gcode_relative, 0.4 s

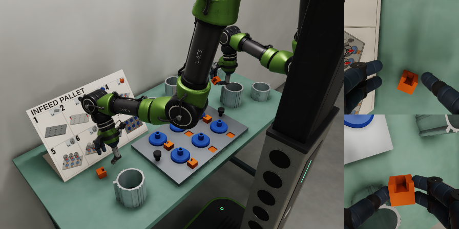R 363 -259 163, 45 -8 -89, 87 -18 46, 25, tips 0 -21 144, 12 21 146, -12 21 146. L 424 359 72, 17 8 -98, -98 -3 -18, 49, tips 0 34 145, 12 -33 147, -12 -33 146. Base. Camera -265 731 864, 53 -57 -62, -73 -68 0

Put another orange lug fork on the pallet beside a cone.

T1 G91 G1 X-82.7 Y66.3 Z-8.7 A6.6 B18.2 C-27.1 S9.8
T2 G91 G1 X-7.1 Y30.8 Z-7.5 A-3.4 B6.5 C-8.4 S49.4
